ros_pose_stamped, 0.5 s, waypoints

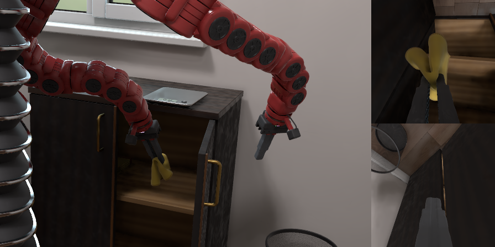R 637 -1 701, 4 42 -90, -100 9 0, 0. L 420 209 636, 47 15 -87, -68 68 -26, 10. Camera -186 -1064 1144, 46 85 -27, 89 -46 7
right_pose: {position: {x: 0.6369, y: -0.0014, z: 0.7006}, orientation: {x: -0.659, y: 0.720, z: 0.148, w: 0.160}}
right_gripper: {position: 0.0000}
left_pose: {position: {x: 0.4196, y: 0.2087, z: 0.6361}, orientation: {x: -0.396, y: 0.882, z: -0.031, w: 0.254}}
left_gripper: {position: 0.0096}

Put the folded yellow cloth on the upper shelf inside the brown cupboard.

right_pose: {position: {x: 0.6364, y: -0.0016, z: 0.6045}, orientation: {x: -0.658, y: 0.720, z: 0.148, w: 0.160}}
right_gripper: {position: 0.0003}
left_pose: {position: {x: 0.4194, y: 0.2087, z: 0.5411}, orientation: {x: -0.395, y: 0.882, z: -0.032, w: 0.255}}
left_gripper: {position: 0.0058}
